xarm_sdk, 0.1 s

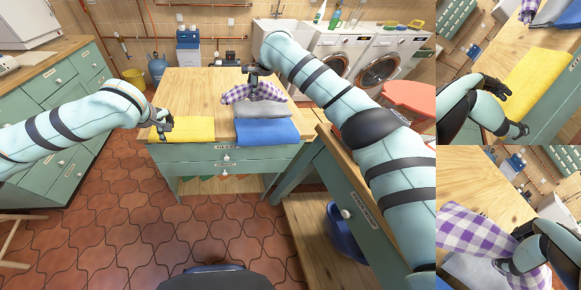R 750 -168 937, 0 0 -100, 100 0 0, 14, tips 12 26 104, 18 53 105, 4 54 105. L 565 137 904, 4 -1 -100, -99 14 -4, 53, tips 12 -7 105, 18 -72 105, 3 -72 105. Base. Head -3 34. Camera 224 -4 1241, 64 -4 -77, -5 -100 1
right.set_servo_cartesian([750.1, -167.9, 936.5, -179.8, -0.1, 90.0])
right.set_gripper_position(152)
right.move_thumb(12.1, 26.1, 103.6)
right.move_index(18.2, 52.6, 104.6)
right.move_middle(3.6, 53.8, 104.8)
left.set_servo_cartesian([564.9, 137.3, 904.2, -177.9, -0.1, -98.1])
left.set_gripper_position(560)
left.move_thumb(12.4, -6.7, 104.8)
left.move_index(18.0, -72.4, 105.4)
left.move_middle(3.2, -72.2, 105.1)
base.move(0.0, 0.0, 0.0)
head.move(-3.0, 34.4)

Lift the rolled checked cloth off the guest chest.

right.set_servo_cartesian([748.8, -168.4, 937.9, -179.9, -0.2, 90.0])
right.set_gripper_position(5)
right.move_thumb(13.7, 38.7, 99.6)
right.move_index(17.6, 44.4, 101.9)
right.move_middle(3.7, 50.8, 103.6)
left.set_servo_cartesian([563.5, 136.8, 905.1, -177.9, 0.0, -98.1])
left.set_gripper_position(565)
left.move_thumb(12.5, -6.5, 104.8)
left.move_index(17.9, -71.9, 105.4)
left.move_middle(3.3, -72.1, 105.1)
base.move(-4.3, -0.8, 0.0)
head.move(-3.0, 34.5)
